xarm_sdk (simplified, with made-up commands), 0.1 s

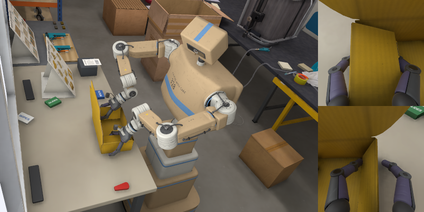R 466 -169 829, 75 3 -66, -9 -99 -14, 46, tips 0 -28 145, 0 34 146. L 471 59 816, 61 -6 -79, -10 -100 0, 81, tips 0 54 145, 0 -43 147. Base. Camera 862 961 1942, -44 -64 -62, -89 41 21
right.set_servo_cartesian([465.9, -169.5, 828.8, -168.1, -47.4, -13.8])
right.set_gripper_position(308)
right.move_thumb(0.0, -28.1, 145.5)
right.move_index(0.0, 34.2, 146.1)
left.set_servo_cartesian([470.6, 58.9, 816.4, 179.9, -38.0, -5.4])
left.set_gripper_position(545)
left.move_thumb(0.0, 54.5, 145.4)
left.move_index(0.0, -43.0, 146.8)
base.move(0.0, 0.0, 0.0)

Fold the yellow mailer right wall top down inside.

right.set_servo_cartesian([464.8, -170.7, 820.5, -169.1, -47.3, -13.0])
right.set_gripper_position(189)
right.move_thumb(0.0, -18.1, 143.5)
right.move_index(0.0, 24.2, 144.1)
left.set_servo_cartesian([469.1, 63.2, 809.2, 182.7, -37.3, -7.4])
left.set_gripper_position(444)
left.move_thumb(0.0, 43.7, 146.4)
left.move_index(0.0, -42.6, 147.3)
base.move(0.0, 0.1, 0.0)
